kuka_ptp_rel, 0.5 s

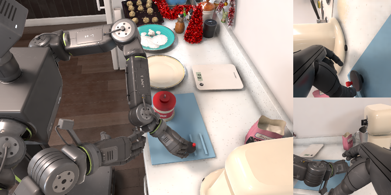R joints 50 87 -16 140 -80 55 -101, 381 -175 284, 6 76 -65, 100 -5 4, 81, tips 13 -10 103, 18 89 104, 3 90 105, -11 90 102, -24 88 86. L joints 103 6 -116 96 38 -53 39, 571 -93 59, 64 28 -71, -40 92 0, 34, tips 13 -7 104, 13 -71 105, 6 -37 62, -8 -34 55, -18 -33 50. Torso joints 706. Base. Camera 439 -471 784, 1 64 -77, 100 -1 0

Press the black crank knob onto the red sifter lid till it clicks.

R: PTP_REL {A1 0.00, A2 -0.06, A3 -0.02, A4 -0.06, A5 -0.02, A6 0.04, A7 -0.04}
L: PTP_REL {A1 -0.86, A2 0.28, A3 -0.12, A4 -1.15, A5 -0.44, A6 0.75, A7 -0.70}
L: GRIP(37.9)
L: SET_thumb({thumb_x -0.4, thumb_y 2.4, thumb_z 0.0})
L: SET_index({index_x 0.2, index_y -2.6, index_z -0.1})
